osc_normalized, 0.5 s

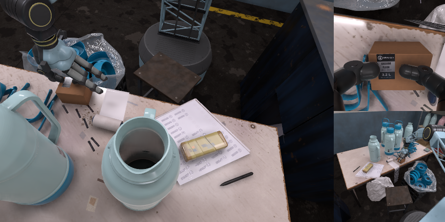R 858 -344 672, 0 1 -100, -11 99 1, 28, tips 0 -26 157, 30 124 157, 0 25 159, -30 124 158. Camera 1232 33 1237, -52 0 -85, -19 97 12

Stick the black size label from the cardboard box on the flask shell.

[-0.002, -0.004, 0.051, 0.000, 0.000, 0.000, 0.58, 0.000, -0.007, 0.000, 0.000, 0.000, 0.000, 0.000, 0.001, 0.006, 0.000, 0.000, 0.000]
